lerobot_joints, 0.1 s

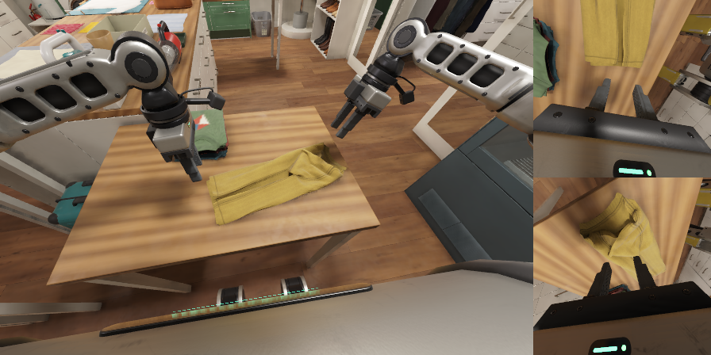R joints 73 56 -69 85 104 -89 126, 472 -260 944, -9 41 -91, -98 11 15, 40. L joints 79 37 -77 110 92 -99 -12, 377 113 951, -13 -4 -99, -99 -10 13, 40. Torso joints 404. Base. Head -8 55. Camera 112 -10 1266, 57 -8 -82, -14 -99 0
{"right_j1.pos": 72.7, "right_j2.pos": 55.9, "right_j3.pos": -69.3, "right_j4.pos": 85.1, "right_j5.pos": 103.8, "right_j6.pos": -88.9, "right_j7.pos": 125.9, "right_grip.pos": 36, "left_j1.pos": 79.5, "left_j2.pos": 37.2, "left_j3.pos": -77.4, "left_j4.pos": 110.2, "left_j5.pos": 92.2, "left_j6.pos": -98.6, "left_j7.pos": -11.6, "left_grip.pos": 37, "t1.pos": 404.1, "forward.pos": 0.0, "left.pos": 0.0, "turn_left.pos": 0.0, "pan.pos": -7.9, "tilt.pos": 54.9}

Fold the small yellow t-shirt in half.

{"right_j1.pos": 72.6, "right_j2.pos": 56.0, "right_j3.pos": -69.6, "right_j4.pos": 92.7, "right_j5.pos": 100.9, "right_j6.pos": -87.6, "right_j7.pos": 125.5, "right_grip.pos": 36, "left_j1.pos": 79.1, "left_j2.pos": 38.0, "left_j3.pos": -77.1, "left_j4.pos": 109.5, "left_j5.pos": 91.5, "left_j6.pos": -98.0, "left_j7.pos": -17.7, "left_grip.pos": 37, "t1.pos": 404.1, "forward.pos": 0.0, "left.pos": 0.0, "turn_left.pos": 0.0, "pan.pos": -7.9, "tilt.pos": 54.9}
